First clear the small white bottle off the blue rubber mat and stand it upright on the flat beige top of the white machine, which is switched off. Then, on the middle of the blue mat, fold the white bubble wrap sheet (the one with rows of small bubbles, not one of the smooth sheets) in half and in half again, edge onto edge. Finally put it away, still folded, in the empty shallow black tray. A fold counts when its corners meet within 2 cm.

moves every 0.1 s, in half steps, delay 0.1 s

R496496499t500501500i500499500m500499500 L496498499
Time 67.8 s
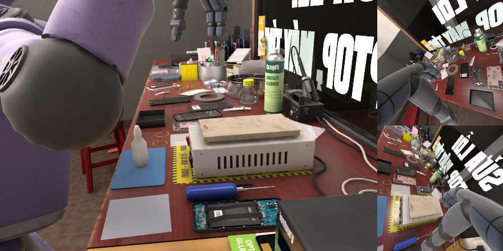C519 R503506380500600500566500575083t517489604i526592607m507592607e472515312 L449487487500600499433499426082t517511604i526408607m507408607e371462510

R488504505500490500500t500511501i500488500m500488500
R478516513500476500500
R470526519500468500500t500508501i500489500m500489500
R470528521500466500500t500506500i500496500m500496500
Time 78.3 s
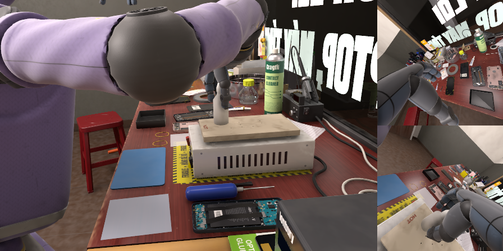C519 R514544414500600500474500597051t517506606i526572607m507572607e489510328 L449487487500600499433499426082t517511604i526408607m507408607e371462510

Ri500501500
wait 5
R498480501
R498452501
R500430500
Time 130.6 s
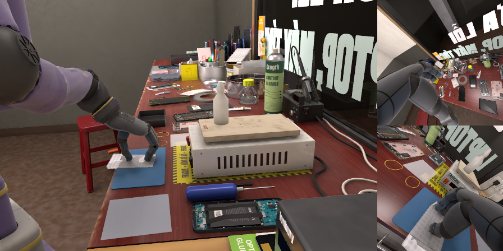C519 R466576412500600500600500502029t517518606i526562607m507562607e442511338 L449421487500600499434500425082t517511604i526408607m507408607e378422495

R482500498
R478500499t500501500m500499500
R478500499
R478500499
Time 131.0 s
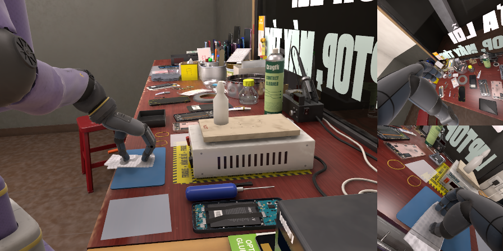C519 R463576412500600500600500503028t517519606i526562607m507562607e441512337 L449421487500600499434500425082t517511604i526408607m507408607e378422495

R482500498
hold
hold
hold
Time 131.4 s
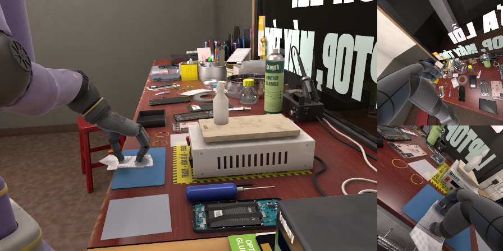C519 R461576412500600500600500503027t517519606i526562607m507562607e440512337 L449421487500600499434500425082t517511604i526408607m507408607e378422495

R500500500
R506502500
R512500501
R516500500t500501500
R518500500
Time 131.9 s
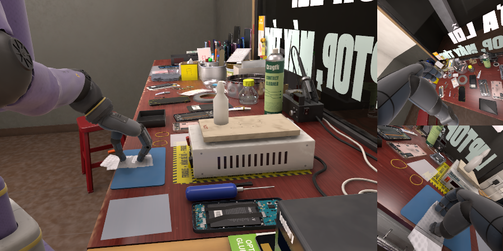C519 R464576412500600500600500503026t517519606i526560606m507560606e441512337 L449421487501600499434500425082t517511604i526408607m507408607e378422495

R516500500
R513500499m500500501
R508500500i500500501
hold
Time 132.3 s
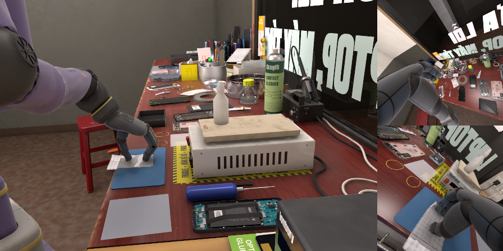C519 R466576412500600500600500503025t517519606i526559606m507559606e442511338 L449421487501600499434500425082t517511604i526408607m507408607e378422495

R500500498t500502499
Rt500503500i500500499m500501500
R498490500i500500499
R498474500
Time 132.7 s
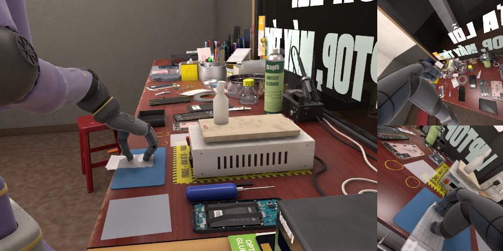C519 R466576412500600500600500503023t517521606i526559606m507559606e442511338 L449421487500600499434500425082t517511604i526408607m507408607e378422495

R494460499500500502500
R484458500499498506500t499495499i500505500m500505500
R477460502500496508500t499494499i500506500m500506500
R481470503500496506500t500494500
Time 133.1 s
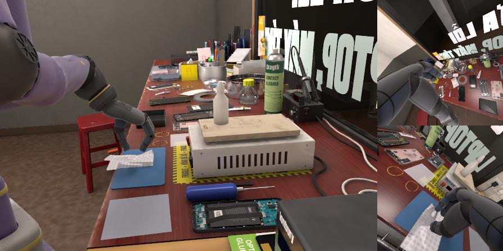C519 R463567413495600500600505505031t517518605i526564606m507564606e443510336 L449421487500600499434500425082t517511604i526408607m507408607e378422494

R489486501t500497500
hold
hold
R496494501
R489490501500498502500
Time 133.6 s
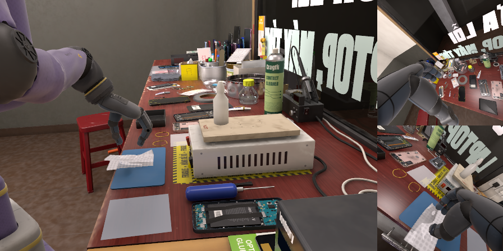C519 R462566413495600500600506505034t517516605i526565606m507565606e443510336 L449421487500600499434500425082t517511604i526408607m507408607e378422495

hold
R494496500
hold
hold
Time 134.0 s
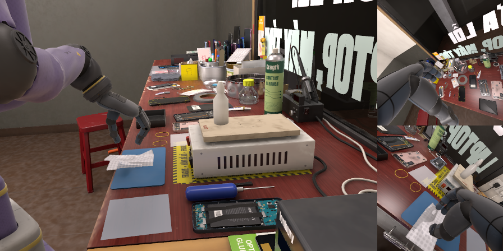C519 R461565413494600499600506506034t517516605i526565606m507565606e443510336 L449421487500600499434500425082t517511604i526408607m507408607e378422495

Rt500498500i500499500m500499500
Rt499496500
Rt499497500
Rt499496500
Rt499496500
Rt499496500
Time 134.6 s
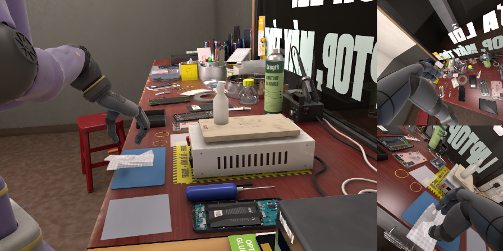C519 R461565413494600499600506506038t516511605i526564606m507564606e443510336 L449421487500600499434500425082t517511604i526408607m507408607e378422495

Rt499496500
Rt499497500
Rt499497500
hold
Rt500498500
Rt500498500
R498500500500502502500t498485499
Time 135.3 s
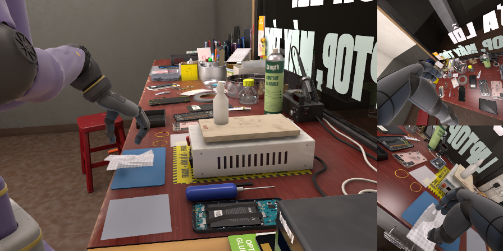C519 R461565413493600499600507506043t515505605i526564606m507564606e443510336 L449421487500600499434500425082t517511604i526408607m507408607e378422495

R490512500500506508500t498484498
R482526500501512513500t498485497
R484530498500510506500t498486495
R488528499
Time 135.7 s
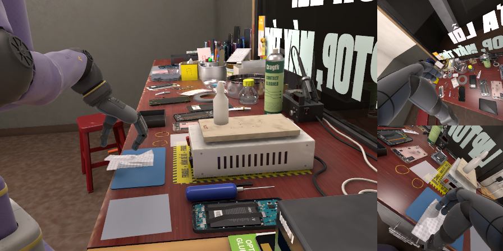C519 R459570413488599500599512500060t512489603i526564606m507564606e440512337 L449421487500600499434500425082t517511604i526408607m507408607e378422495

R492524498499502496500t499494498
R496520499500502492500
R496516499500500492500
R496514501500500490500t500499499
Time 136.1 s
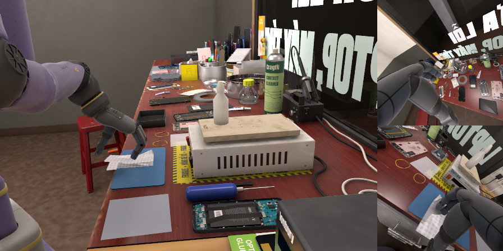C519 R458575413492600500600508499066t511483601i526564606m507564606e438513338 L449421487500600499434500425082t517511604i526408607m507408607e378422495

R496510499501498480500
R494506499501496471500
R494506499500494469500t500500501
R496508499500494467500t500501501e492506508
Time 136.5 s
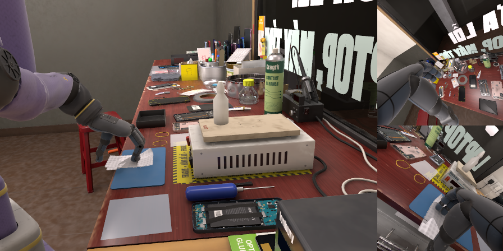C519 R458577413513599500599487502066t511482601i526563606m507563606e434514339 L449421487501600499434500425082t517511604i526408607m507408607e378422495

R497508497502494467500
R497508497502494467500t500499500
R496508499501496469500
R498506500503498472500
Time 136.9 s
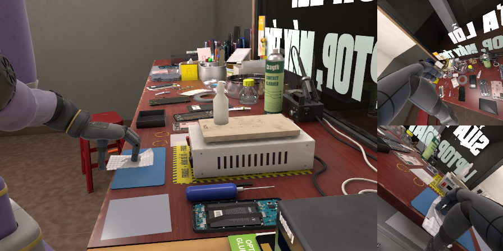C519 R458578413534594501594466505064t512483601i526563606m507563606e432516341 L449421487501600499434500425082t517511604i526408607m507408607e378422494

R500504500502500484500
hold
hold
Rt501506503
R500500498500500500500t503516505
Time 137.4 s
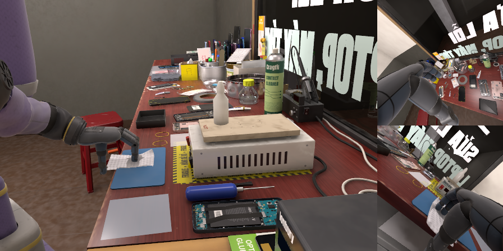C519 R458579413541591502591459505066t512482601i526564606m507564606e430516342 L449421487501600499434500425082t517511604i526408607m507408607e378422494

Rt503517505
Rt503516503
Rt502510501
Rt501506500
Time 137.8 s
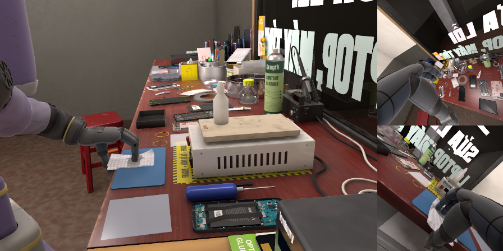C519 R458579413541591502591459505047t515501606i526564606m507564606e430516342 L449421487501600499434500425082t517511604i526408607m507408607e378422494

hold
hold
R498498500
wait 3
Rt500505500
hold
hold
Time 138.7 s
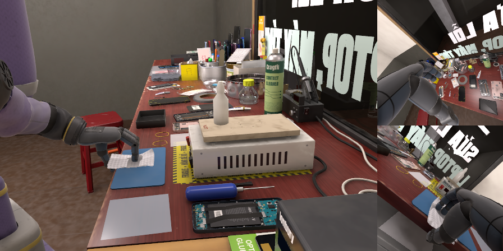C519 R458579413541591502591459505042t515507606i526564606m507564606e430516342 L449421487501600499434500425082t517511604i526408607m507408607e378422494

hold
hold
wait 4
R500496498500500510500
R500494498499500522500
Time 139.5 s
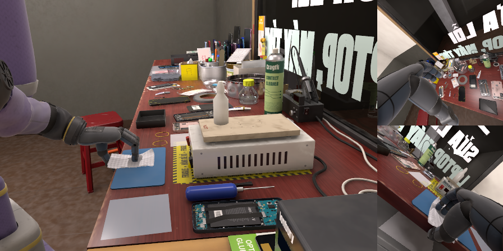C519 R458579413538592502592462505041t515508606i526564606m507564606e431516342 L449421487501600499434500425082t517511604i526408607m507408607e378422494

R502492499499500529500
R502492499499500529500
R500492500497500528500
R500494500498500526500
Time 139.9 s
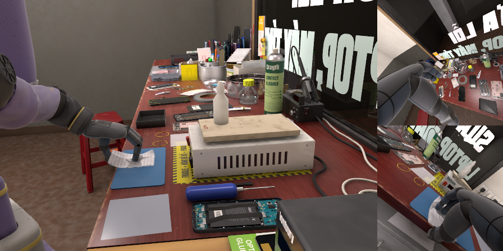C519 R458577413516599501599484505041t515508606i526565606m507565606e434514339 L449421487501600499434500425082t517511604i526408607m507408607e378422494

R500496500500500516500
R498498500
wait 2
Rt502509500
hold
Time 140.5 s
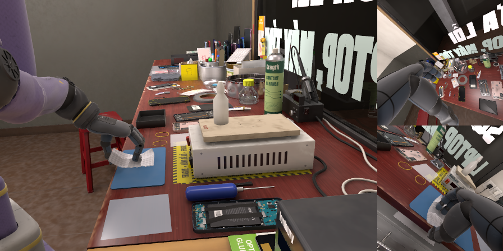C519 R458577413511599501599489505040t515509606i526564606m507564606e435514338 L449421487500600499434500425082t517511604i526408607m507408607e378422494

hold
hold
Rt500501500
hold
hold
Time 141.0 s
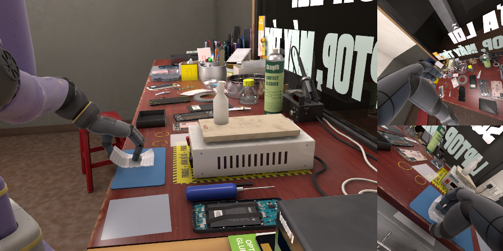C519 R458577413511599501599489505032t517517606i526564606m507564606e435514338 L449421487501600499434500425082t517511604i526408607m507408607e378422494

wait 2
R500496498498498516500
R502494499497498530500
R504494499498500534500e532488498
R504494499497500536500
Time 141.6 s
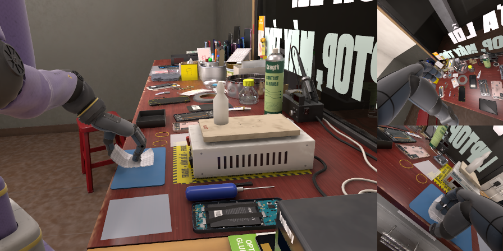C519 R459576413491600499599509506032t517517606i526564606m507564606e439512337 L449421487501600499434500425082t517511604i526408607m507408607e378422494

R504494499497500536500
R504494499497500536500
R502496499497500536500
R504496499497500536500
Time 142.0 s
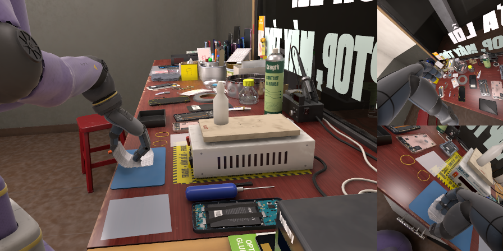C519 R459574413468595498594532505032t517517606i526564606m507564606e445510337 L449421487500600499434500425082t517511604i526408607m507408607e378422494

R504496499497500536500
R504498499497500536500
R506498500497500536500
R506498500498500534500
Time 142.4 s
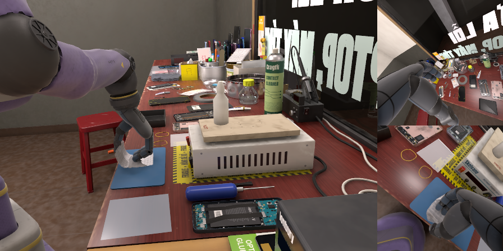C519 R461573413444583497583556505031t517517606i526563606m507563606e450508339 L449421487500600499434500425082t517511604i526408607m507408607e378422495

R502498499499500522500
hold
hold
Rt501507500
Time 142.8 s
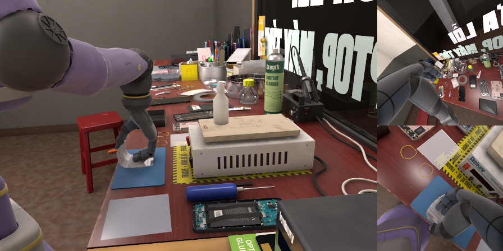C519 R461573413436577496577564504031t517517606i526563606m507563606e451508341 L449421487500600499434500425082t517511604i526408607m507408607e378422495

Rt502520499
Rt503524495
Rt503525493
Rt503517494
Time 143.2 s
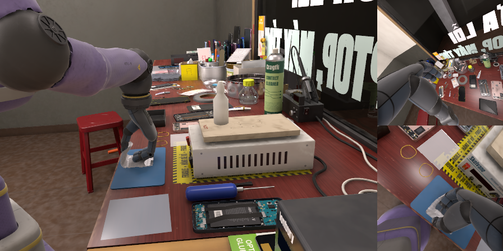C519 R461573413436577496577564504006t520541602i526563606m507563606e451508341 L449421487500600499434500425082t517511604i526408607m507408607e378422495

hold
hold
hold
hold
Rt497482506
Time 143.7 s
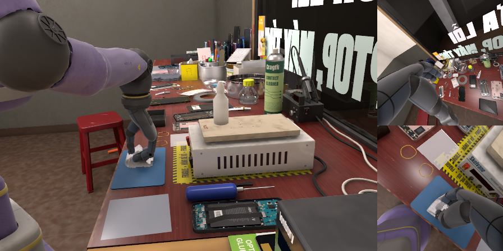C519 R461573413436577496577564504001t521547600i526563606m507563606e451508341 L449421487500600499434500425082t517511604i526408607m507408607e378422494

Rt497478506
Rt496471507
Rt495466503
Rt495466500
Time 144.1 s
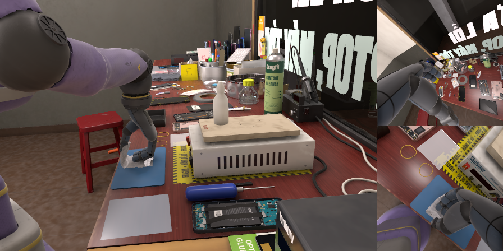C519 R461573413436577496577564504035t516513608i526563606m507563606e451508341 L449421487500600499434500425082t517511604i526408607m507408607e378422494

Rt495471496
Rt496476494
Rt498485495
hold
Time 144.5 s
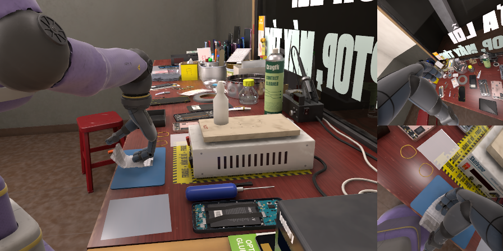C519 R461573413436577496577564504061t512487603i526563606m507563606e451508341 L449421487500600499434500425082t517511604i526408607m507408607e378422494

hold
hold
R496488499500500490500
R496480499501500478500
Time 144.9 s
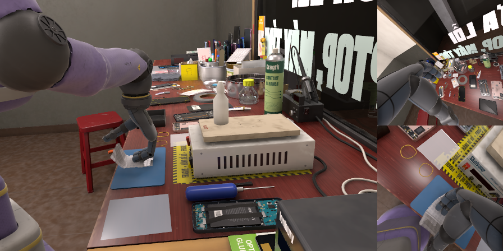C519 R461573413438578496578562504065t512483601i526564606m507564606e451508340 L449421487500600499434500425082t517511604i526408607m507408607e378422494

R496484499503500470500
R498494500502500467500
R500500502502500467500
R500500502502500467500
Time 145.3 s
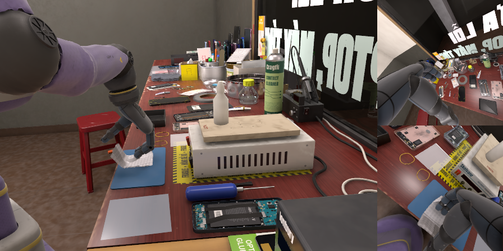C519 R462572413458591497590542505065t512483601i526564606m507564606e448508338 L449421487500600499434500425082t517511604i526408607m507408607e378422494

R500500500502500467500
R498502500504500468500
R498506501503500472500
R500508502501500478500e491506504
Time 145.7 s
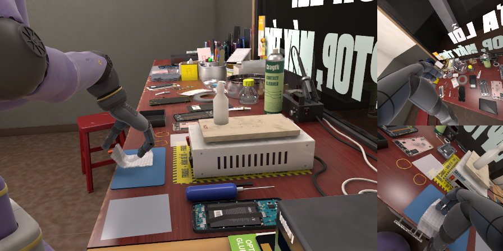C519 R463573413480598499598520506065t512483601i526564606m507564606e444510337 L449421487500600499434500425082t517511604i526408607m507408607e378422494

R498514500502500484500e495504505
R498514500500500490500
R496510499
hold
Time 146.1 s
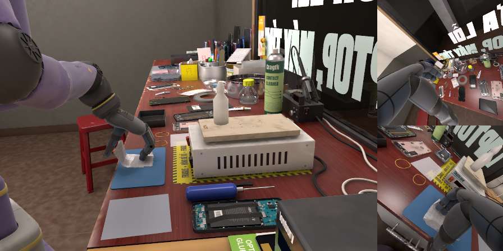C519 R463576413488599499599512506065t512483601i526563606m507563606e443511337 L449421487501600499434500425082t517511604i526408607m507408607e378422494

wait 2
Rt501510504
Rt503517504
Rt504524505
Rt504525504
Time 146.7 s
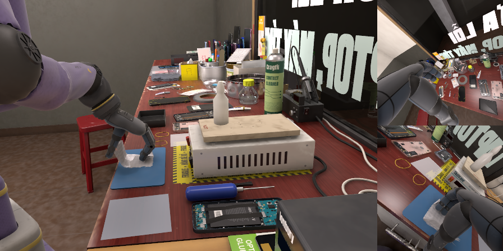C519 R463576413488599499599512506054t513494605i526563606m507563606e443511337 L449421487500600499434500425082t517511604i526408607m507408607e378422494

Rt504524501
Rt503518499
hold
hold
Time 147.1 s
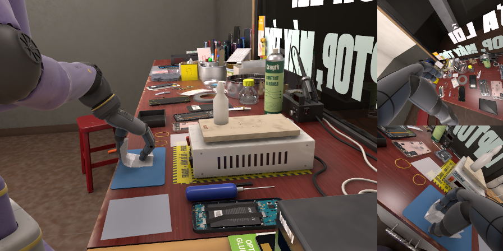C519 R463576413488599499599512506028t517520607i526563606m507563606e443511337 L449421487500600499434500425082t517511604i526408607m507408607e378422494

hold
R500498498499500514500
R502496499497500528500
R504496499498500534500
